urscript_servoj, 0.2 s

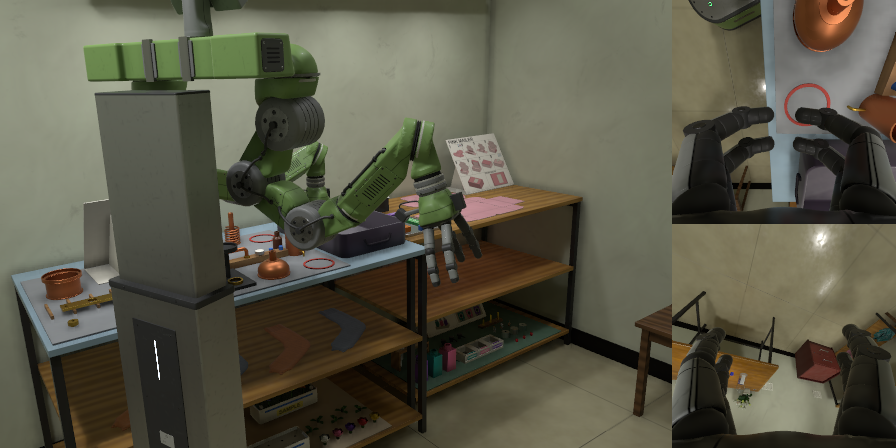R joints 87 -38 85 88 116 154 23, 107 -569 1068, 3 -34 -94, 100 8 0, 126, tips 18 -74 147, 18 74 147, -18 74 147, -18 -74 147. L joints -9 18 42 47 129 136 25, 594 115 924, 0 0 -100, 39 92 0, 20, tips 19 18 130, 18 -18 130, -18 -18 130, -18 18 131. Torso joints 749. Base. Camera -916 -991 1454, 80 54 -26, 56 -83 -4
servoj([1.5199, -0.6609, 1.4861, 1.5304, 2.0182, 2.6889, 0.4095]) # right
rq_move(0) # right
set_thumb([0.018, -0.074, 0.147]) # right
set_index([0.018, 0.074, 0.147]) # right
set_middle([-0.018, 0.074, 0.147]) # right
set_ring([-0.018, -0.074, 0.147]) # right
servoj([-0.1585, 0.3054, 0.7394, 0.8271, 2.2452, 2.3792, 0.4380]) # left
rq_move(214) # left
set_thumb([0.019, 0.018, 0.130]) # left
set_index([0.018, -0.018, 0.130]) # left
set_middle([-0.018, -0.018, 0.130]) # left
set_ring([-0.018, 0.018, 0.131]) # left
set_torso([0.749])
set_base([0.000, 0.000, 0.0000])

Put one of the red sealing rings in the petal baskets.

servoj([1.5273, -0.6660, 1.4888, 1.5344, 2.0216, 2.6903, 0.4042]) # right
servoj([-0.1572, 0.2956, 0.7485, 0.8332, 2.2422, 2.3849, 0.4332]) # left
rq_move(213) # left
set_thumb([0.019, 0.019, 0.130]) # left
set_middle([-0.018, -0.018, 0.131]) # left
set_ring([-0.018, 0.018, 0.130]) # left
set_base([0.027, -0.010, -0.0015])
